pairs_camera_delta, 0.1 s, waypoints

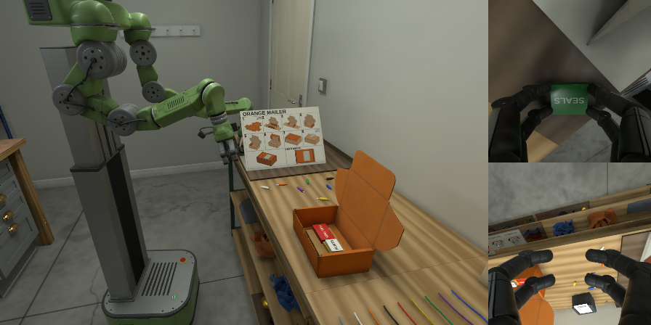R -42 -11 996, 28 87 41, -2 -42 91, 39, tips 19 -28 131, 18 28 131, -18 28 131, -18 -28 130. L 10 -74 1553, 2 91 42, -59 35 -73, 48, tips 19 31 146, 18 -33 146, -18 -32 146, -18 32 146. Base. Camera 1464, -2 -91 -42

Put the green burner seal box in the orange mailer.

R: position x=+0 y=-1 z=+1 rotation rx=+0.2 ry=-0.1 rz=+0.3 grip=+1 thumb thumb_x=+0 thumb_y=+0 thumb_z=+0 index index_x=+0 index_y=+1 index_z=+0 middle middle_x=+0 middle_y=+0 middle_z=+0 ring ring_x=+0 ring_y=+0 ring_z=+0 | L: position x=+0 y=-10 z=-5 grip=-15 thumb thumb_x=+0 thumb_y=-19 thumb_z=-5 index index_x=+0 index_y=+27 index_z=-7 middle middle_x=+0 middle_y=+26 middle_z=-7 ring ring_x=+0 ring_y=-25 ring_z=-7 | base forward=-1 left=+0 turn_left=+0.0
